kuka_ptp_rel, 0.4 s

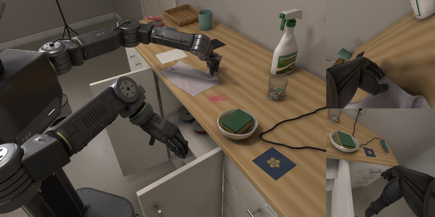R joints 103 16 -96 97 -115 81 -96, 547 25 1015, 0 0 -100, 100 0 0, 81, tips 13 -10 103, 18 89 104, 3 90 105, -11 90 102, -24 88 86. L joints 83 65 -93 66 52 -75 88, 546 596 893, 1 2 -100, -19 -98 -2, 18, tips 12 -23 105, 18 -54 105, 3 -54 105, -11 -54 102, -23 -56 92. Torso joints 681. Camera 773 -417 1562, -35 69 -64, 93 35 -13

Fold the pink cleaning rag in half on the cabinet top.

L: GRIP(3.7)
L: SET_thumb({thumb_x -0.4, thumb_y -5.6, thumb_z 0.4})
L: SET_index({index_x 0.0, index_y 7.5, index_z 0.2})
L: SET_middle({middle_x 0.0, middle_y 7.4, middle_z 0.2})
L: SET_ring({ring_x 0.0, ring_y 8.7, ring_z 0.1})
L: SET_little({little_x -0.2, little_y 7.8, little_z 0.1})
